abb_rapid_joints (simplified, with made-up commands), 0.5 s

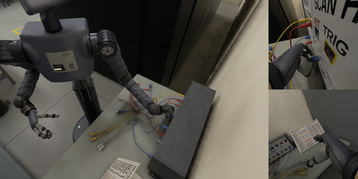R joints -43 8 9 138 74 -43 -2, 315 -115 242, 22 86 -46, 97 -14 20, 96, tips 15 -12 123, 21 106 124, 4 106 125, -13 107 122, -28 104 102. L joints -10 16 26 93 149 83 -54, 308 612 57, 32 41 -85, 73 -68 -5, 15, tips 16 -26 107, 17 -70 108, 7 -43 70, -10 -41 60, -22 -40 54. Torso joints 881. Base. Camera 749 209 979, -62 16 -77, 22 98 3
T_ROB_R: MoveAbsJ [-42.9,7.6,8.6,137.7,73.7,-43.1,-2.0], v10, fine, tool0;
T_ROB_R: g_MoveTo 96.0;
T_ROB_R: Set_thumb [15.0,-12.1,123.0];
T_ROB_R: Set_index [21.1,105.7,124.2];
T_ROB_R: Set_middle [4.0,106.4,125.3];
T_ROB_R: Set_ring [-12.5,106.8,121.6];
T_ROB_R: Set_little [-28.2,104.4,102.2];
T_ROB_L: MoveAbsJ [-10.1,15.5,25.8,93.2,149.4,83.1,-53.7], v10, fine, tool0;
T_ROB_L: g_MoveTo 14.9;
T_ROB_L: Set_thumb [15.8,-26.4,106.6];
T_ROB_L: Set_index [16.9,-69.6,108.4];
T_ROB_L: Set_middle [6.6,-43.2,70.2];
T_ROB_L: Set_ring [-10.1,-41.0,60.2];
T_ROB_L: Set_little [-21.7,-39.9,54.1];
Set_torso [880.9];
Set_base [0.0,0.0,0.0];

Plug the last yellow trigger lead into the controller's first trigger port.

T_ROB_R: MoveAbsJ [-43.0,7.7,8.6,137.6,73.9,-43.0,-2.3], v10, fine, tool0;
T_ROB_R: Set_thumb [14.9,-12.0,123.1];
T_ROB_R: Set_index [21.1,105.6,124.3];
T_ROB_R: Set_middle [3.9,106.3,125.3];
T_ROB_R: Set_ring [-12.6,106.7,121.6];
T_ROB_R: Set_little [-28.2,104.3,102.2];
T_ROB_L: MoveAbsJ [-22.0,11.0,24.8,114.3,151.5,85.6,-59.8], v200, fine, tool0;
T_ROB_L: g_MoveTo 6.9;
T_ROB_L: Set_thumb [17.3,-30.1,105.1];
T_ROB_L: Set_index [17.7,-64.4,106.3];
T_ROB_L: Set_middle [6.6,-43.2,73.8];
T_ROB_L: Set_ring [-10.1,-39.9,65.0];
T_ROB_L: Set_little [-20.9,-39.0,59.5];
